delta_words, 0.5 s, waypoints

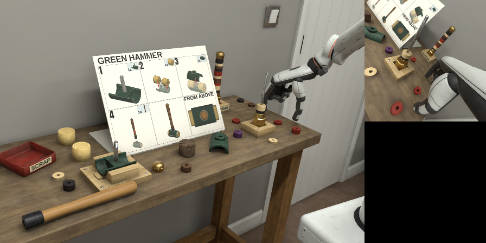R 397 512 1310, -4 100 2, -88 -5 47, 66, tips 21 6 177, 21 124 178, 9 62 106, -14 57 94, -30 56 84. Base. Camera 561, 3 41 91, 100 -7 0

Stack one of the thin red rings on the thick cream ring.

R down 21 close 30t500520490i502477478m500500500r500500499l499501499 B500500500
